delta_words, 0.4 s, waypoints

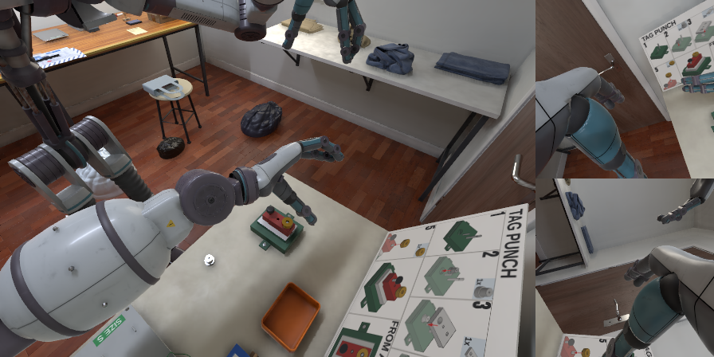R 125 396 344, 83 55 -4, 36 -48 80, 119, tips 21 -14 152, 33 129 154, 9 130 154. L 119 214 599, 0 100 0, -91 0 42, 119, tips 21 14 152, 30 -130 154, 6 -130 154. Base. Camera 607, 2 74 68, 100 -3 0

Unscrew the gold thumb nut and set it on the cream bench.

R left 3 down 27 near 4 tipaway 11 cw 13 tipleft 21t500500500i500500500 L right 0 tipaway 0t500500500 B500500500
